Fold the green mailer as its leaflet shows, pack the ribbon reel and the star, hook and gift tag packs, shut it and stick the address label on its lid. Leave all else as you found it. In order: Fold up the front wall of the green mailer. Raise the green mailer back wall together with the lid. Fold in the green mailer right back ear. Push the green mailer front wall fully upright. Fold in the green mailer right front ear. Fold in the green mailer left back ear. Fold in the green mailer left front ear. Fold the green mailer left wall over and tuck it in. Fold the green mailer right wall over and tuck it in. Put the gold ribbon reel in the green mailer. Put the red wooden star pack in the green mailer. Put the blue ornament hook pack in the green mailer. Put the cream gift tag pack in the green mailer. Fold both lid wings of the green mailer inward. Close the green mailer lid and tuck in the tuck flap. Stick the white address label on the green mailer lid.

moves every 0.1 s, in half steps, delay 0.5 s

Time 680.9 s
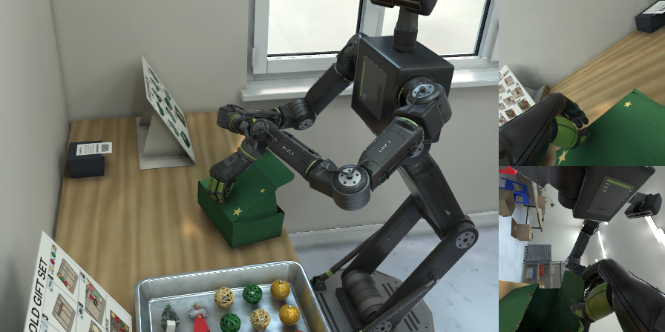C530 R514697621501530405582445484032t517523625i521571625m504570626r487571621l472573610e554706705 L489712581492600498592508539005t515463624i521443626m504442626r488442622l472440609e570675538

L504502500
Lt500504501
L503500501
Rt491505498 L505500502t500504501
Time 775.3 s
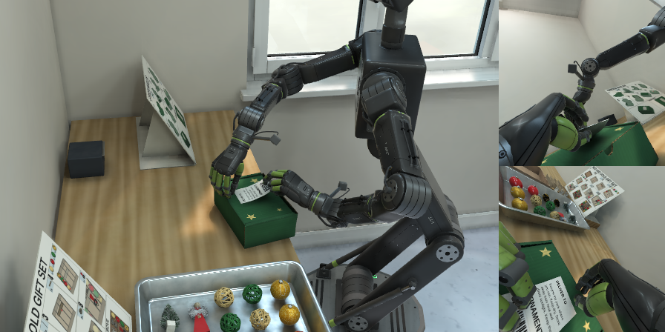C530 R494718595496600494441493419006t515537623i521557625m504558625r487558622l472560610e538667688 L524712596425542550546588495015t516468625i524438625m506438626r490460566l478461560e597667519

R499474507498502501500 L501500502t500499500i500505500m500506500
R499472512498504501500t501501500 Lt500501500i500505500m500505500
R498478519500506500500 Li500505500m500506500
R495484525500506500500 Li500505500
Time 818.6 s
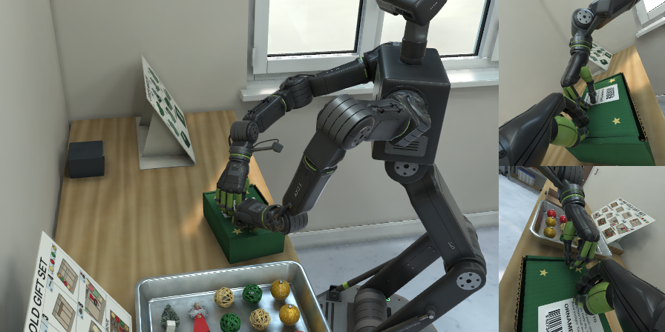C530 R502718570504599488470489405006t515536625i521557625m504557625r487558622l473560609e544668664 L509718553482592536567538436001t515460624i523444625m506444625r490460566l478461560e555615504

Rt498498500 Lt498512503
Rt497497500
R497510508t497496501 Lt498513502
R494510514t496496501
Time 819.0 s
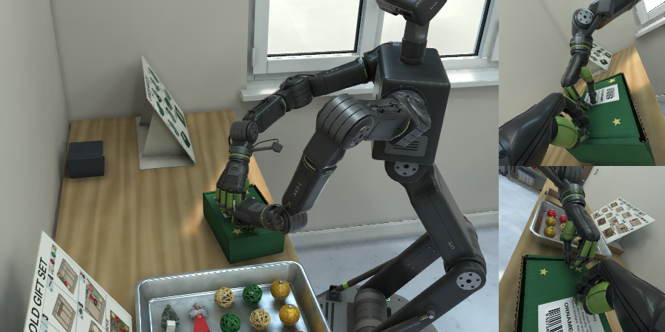C530 R501718571504599488470489405005t516538624i521557625m504557625r487558622l473560609e544668664 L508718553482592536567538436002t515461624i523444625m506444625r490460566l478461560e555615504

R491512522t496495501
R491512527m500501501 Lt498514503
R492512529t496493502
R491514527t496492502 Lt498514503
R491514527 Lt498514503
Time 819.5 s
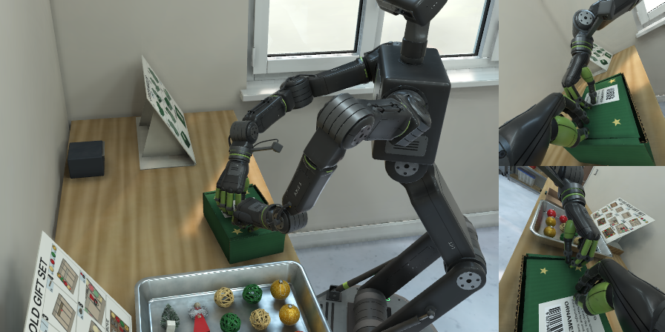C530 R501719571503599487470489405004t517539623i521557625m504557625r487558622l473560609e544668665 L508718553482592536567538436002t515461624i523444625m506444625r490460566l478461560e555615504

R489516528t496491502 Lt498515503
R490516530
R490516530t496490503
R490516530t496489503
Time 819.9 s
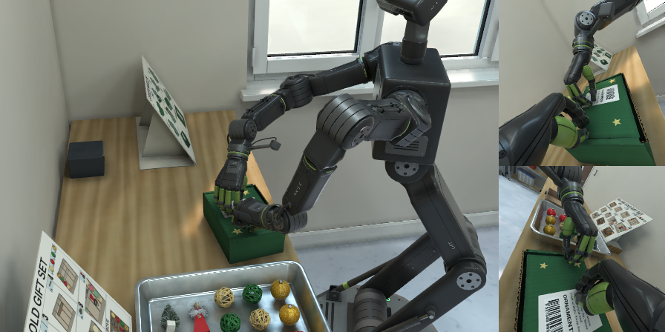C530 R500719574503599487470488405003t515539623i521557625m504558625r487558622l473560609e544669667 L508718553482592536567538436003t515462624i523444625m506444625r490460566l478461560e555615504

R490516530m500499501
R490516530t496487502 Lt499516502
R490518530t496487502
R490518530t496487502
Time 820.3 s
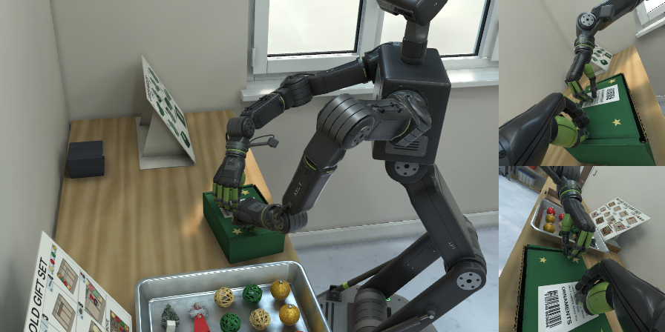C530 R499719578503599487470488405004t515539623i521557625m504558625r487558622l473560609e544669670 L508718553482591536567538436003t515462624i523444625m506444625r490460566l478461560e555615504

R492516529t496487502m501500500
R495516525
R496516518 L504514500t499515503
Rt495487502
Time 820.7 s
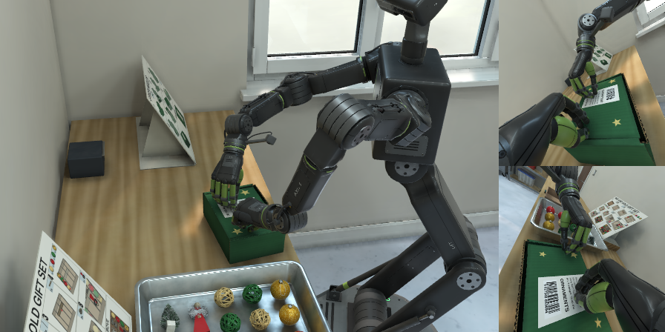C530 R497718582503599487470488405003t516540624i521557625m504558626r487558622l473560609e544669673 L508718553482591536567538436003t515462624i523444625m506444625r490460566l478461560e555615504

Rm500500499
Rm499500499
hold
Rm499500500
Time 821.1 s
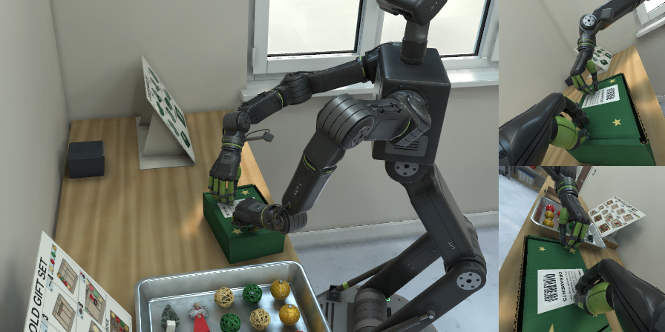C530 R496718586503599487470488405005t516537624i521557625m505557626r487558622l473560609e545670675 L508718553482591536567538436004t515463624i523444625m506444625r490460566l478461560e555615504

R500510509t494486502
R500500509506500499500 Lt499514504
R506494499
R518490482504498498500t498494501e490476489
R527490469t501500500 L504514500
R529494465502500499500t504509499
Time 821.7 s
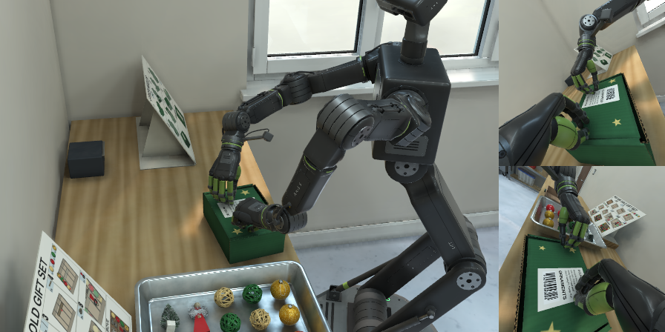C530 R495718586504599487470489405005t516537624i521557625m504557625r487558622l473560609e545669675 L508718553482591536567538436004t515462624i523444625m506444625r490460566l478461560e555615504

R533498463t504510499 L506512499
R533498463t503509499e497490481 Lt498515502
R529502468
R520508477
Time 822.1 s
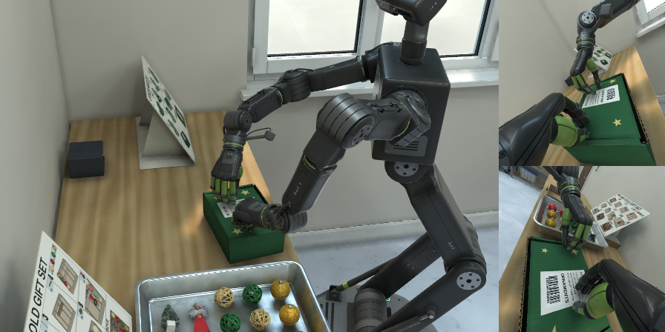C530 R498717584505599491471493405018t510525626i521557625m504557625r487558622l473560609e543667674 L508718553482592536567538436003t515462625i523444625m506444625r490460566l478461560e555615504

R511510490
R505504497 L504512500
Lt498516502
hold
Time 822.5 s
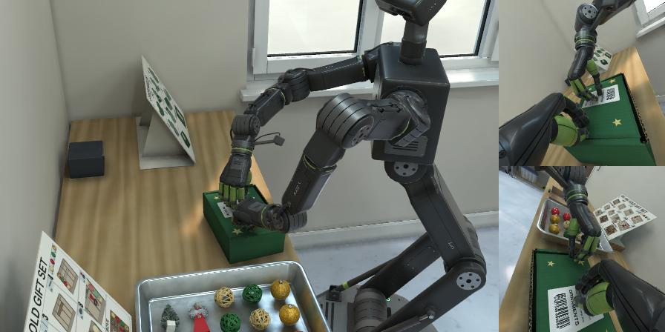C530 R504717577505600491471493405009t514534625i521557625m504557625r487558622l473560609e543665671 L508718553482592536567538436003t516462625i523444625m506444625r490460566l478461560e555615504

Rt501501499
R503504496t502501499
R505506493
R507506492 L506512499
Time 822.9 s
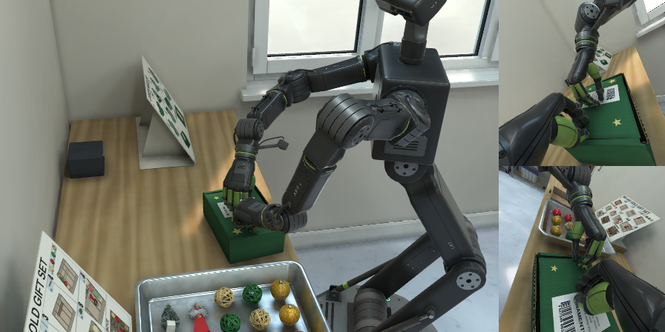C530 R506718574505600491471493405007t514536625i521557625m504557625r487558622l473560609e543665669 L508718553482592536567538436003t515462624i523444625m506444625r490460566l478461560e555615504

R504508496m500501501 Lt498514503
hold
R503510501t501500501
R500510504m500502501 L504514500
R498510514
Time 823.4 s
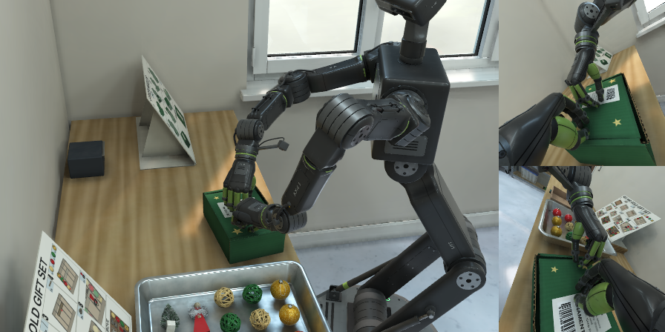C530 R506719573505599491471493405006t515536624i521557625m504557625r487558622l473560609e543665668 L508718553482592536567538436004t515463624i523444625m506444625r490460566l478461560e555615504

R495512521m500502501
R491512527 L504512498
R489512532 L504512500
R491514531t499496501
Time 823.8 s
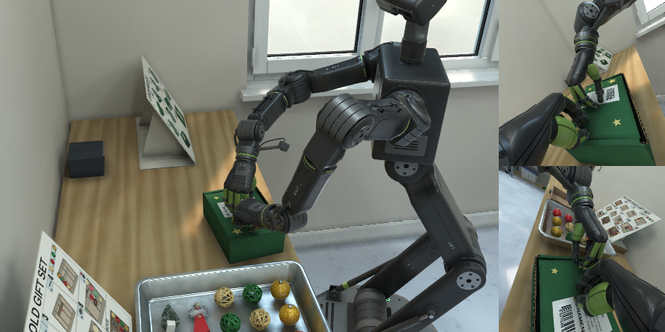C530 R507719572505600491471493405006t515536624i521557625m504556625r487558622l473560609e543665667 L508718554482592536567538436003t515462624i523444625m506444625r490460566l478461560e555615504

R490514530 L504514500
R490516530t498495501
R491516531m500500502
R489516532t497494502
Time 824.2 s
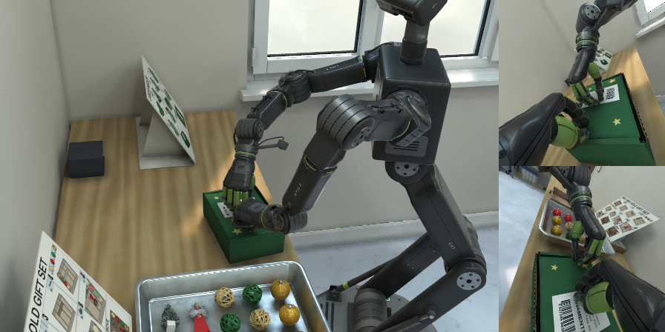C530 R506719575505599491471492405004t517539624i521557625m504558625r487558622l473560609e543666669 L508718553482591536567538436003t516461624i523444625m506444625r490460566l478461560e555615504

R489516532t497494502
R489518532t497494501
R489518532
R490518534
